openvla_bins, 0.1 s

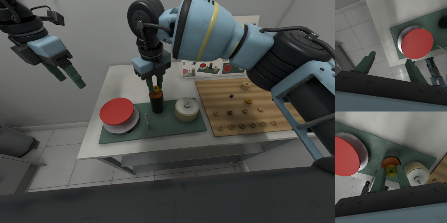R -46 -92 425, 0 58 81, 77 -51 37, 28. L -303 -98 348, 0 58 81, 92 33 -23, 76. Base. Head -5 54. Camera 449, 0 -58 -81

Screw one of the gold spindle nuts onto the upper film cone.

128 129 129 128 128 128 50 128 128 128 128 128 128 177 128 128 128 128 128
